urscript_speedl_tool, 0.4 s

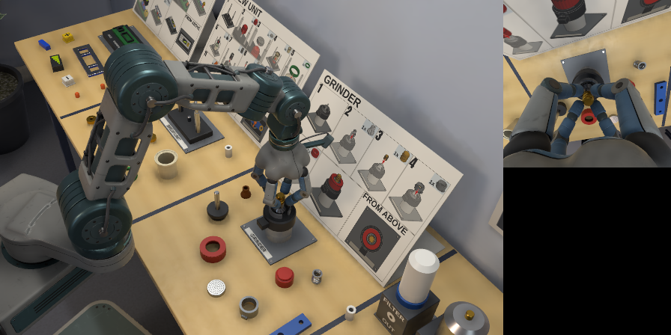R 63 913 825, 0 100 0, -46 0 -89, 24, tips 0 -22 155, 21 0 156, 0 22 156, -21 0 156. Base. Camera 1845, 0 71 71, 100 0 0

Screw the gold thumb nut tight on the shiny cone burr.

speedl(in_tool([0.001, 0.003, 0.001, -0.01, 0.00, -2.19]), a=5)
rq_move(205)
set_thumb([0.000, -0.009, 0.004])
set_index([0.012, 0.000, 0.002])
set_middle([0.000, 0.011, 0.003])
set_ring([-0.008, 0.000, 0.001])
set_base([0.000, 0.000, 0.000])
